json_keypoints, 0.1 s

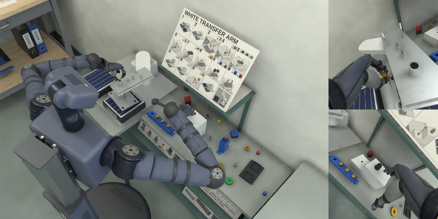R 460 -220 950, 0 0 -100, 100 0 0, 96, tips 15 -12 123, 21 106 124, 4 106 125, -13 107 122, -28 104 102. L 557 246 887, -1 -18 -98, -97 23 -3, 9, tips 15 -35 124, 24 -58 125, 6 -60 125, -10 -42 56, -22 -42 51. Base. Camera -285 -642 2101, 51 36 -78, 55 -83 -2
{"right": {"points": [460.4, -219.8, 1070.2, 402.3, -219.8, 950.2, 518.3, -220.0, 950.1], "thumb": [15.0, -12.0, 123.1], "index": [21.1, 105.6, 124.2], "middle": [4.0, 106.3, 125.3], "ring": [-12.5, 106.7, 121.6], "little": [-28.1, 104.4, 102.2]}, "left": {"points": [558.7, 268.0, 1005.5, 542.9, 249.6, 887.0, 571.3, 242.9, 887.9], "thumb": [15.0, -34.9, 124.2], "index": [24.4, -58.0, 125.3], "middle": [6.2, -60.0, 125.4], "ring": [-9.9, -42.4, 56.0], "little": [-21.8, -41.7, 50.7]}, "base": [0.0, 0.0, 0.000]}

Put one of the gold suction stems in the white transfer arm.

{"right": {"points": [460.4, -219.9, 1070.2, 402.3, -219.9, 950.2, 518.3, -220.0, 950.1]}, "left": {"points": [558.3, 265.2, 1004.3, 546.9, 245.8, 886.0, 566.4, 241.2, 886.6], "thumb": [17.0, -52.5, 118.5], "index": [22.2, -50.6, 123.1], "middle": [5.3, -51.0, 121.3], "ring": [-10.1, -42.6, 55.9], "little": [-21.1, -40.8, 51.1]}}
